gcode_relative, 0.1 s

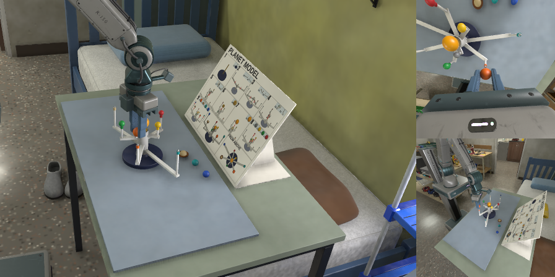R 532 -105 176, 0 0 -100, 39 -92 0, 25. Base. Camera 327 -1138 865, 31 77 -56, 95 -31 9

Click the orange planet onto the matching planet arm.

G91 G1 X0.0 Y0.0 Z-4.6 A0.0 B0.0 C0.0 S0.0
